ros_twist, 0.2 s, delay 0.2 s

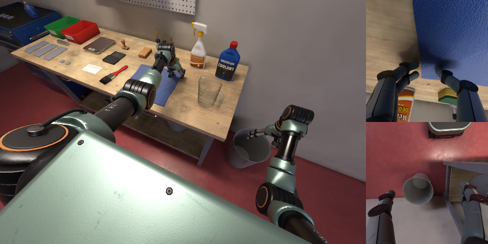R 544 -238 860, 0 0 -100, 0 100 0, 126, tips 0 -75 146, 12 74 147, -12 74 147. L 761 373 921, 43 -2 -90, -10 99 -7, 32, tips 0 26 146, 12 -24 147, -12 -24 147. Camera 117 30 1489, 48 23 -85, 43 -90 0

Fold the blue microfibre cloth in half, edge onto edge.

right_twist: {linear: {x: 0.000, y: 0.000, z: 0.000}, angular: {x: 0.00, y: 0.00, z: 0.00}}
right_gripper: {position: 0.126}
right_thumb: {thumb_x: 0.000, thumb_y: 0.000, thumb_z: 0.000}
right_index: {index_x: 0.000, index_y: 0.000, index_z: 0.000}
right_middle: {middle_x: 0.000, middle_y: 0.000, middle_z: 0.000}
left_twist: {linear: {x: -0.003, y: 0.004, z: -0.012}, angular: {x: 0.00, y: 0.00, z: 0.00}}
left_gripper: {position: 0.026}
left_thumb: {thumb_x: 0.000, thumb_y: -0.023, thumb_z: -0.008}
left_index: {index_x: 0.000, index_y: 0.018, index_z: -0.003}
left_middle: {middle_x: 0.000, middle_y: 0.017, middle_z: -0.003}
